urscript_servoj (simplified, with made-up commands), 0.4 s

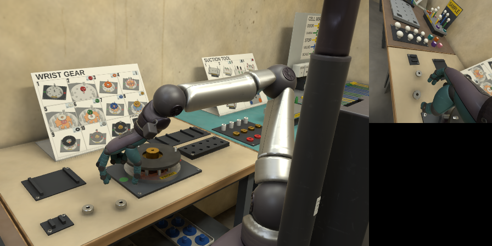R joints 52 46 117 120 -64 57 42, 365 231 929, 0 0 -100, 73 69 0, 55, tips 15 12 124, 24 81 125, 7 82 126, -10 40 66, -21 39 60. Torso joints 499. Base. Camera -242 604 1338, 68 -65 -34, -68 -73 5
servoj([0.9122, 0.8110, 2.0506, 2.0953, -1.1167, 0.9934, 0.7285])
rq_move(110)
set_thumb([0.015, 0.012, 0.124])
set_index([0.024, 0.081, 0.125])
set_middle([0.007, 0.082, 0.126])
set_ring([-0.010, 0.040, 0.066])
set_little([-0.021, 0.039, 0.060])
set_torso([0.499])
set_base([0.000, 0.000, 0.0000])

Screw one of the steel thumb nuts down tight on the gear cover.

servoj([0.8772, 0.7853, 1.9523, 2.1534, -1.1813, 0.8932, 0.7928])
rq_move(109)
set_index([0.024, 0.082, 0.126])
